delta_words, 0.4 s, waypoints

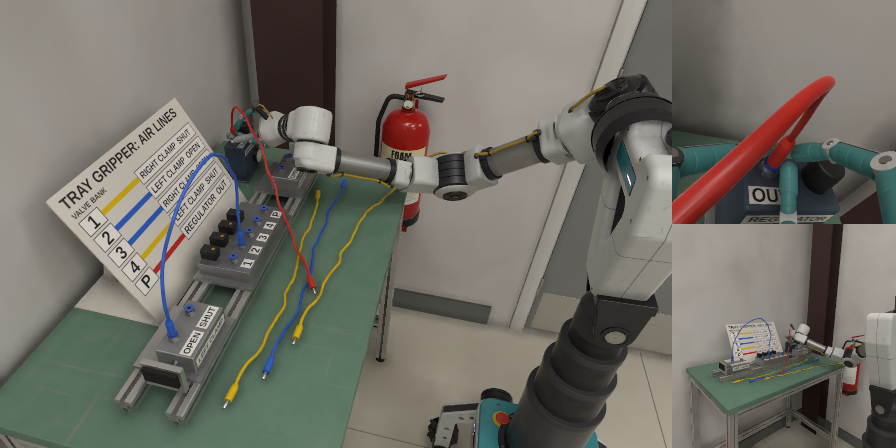R -252 611 1150, -72 38 58, 64 1 77, 14, tips 0 -17 198, 9 9 198, -7 8 197. Camera 740, 1 62 78, 100 -1 0

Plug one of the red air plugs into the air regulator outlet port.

R right 2 tipaway 1 open 16t500496501i510503501m489502502
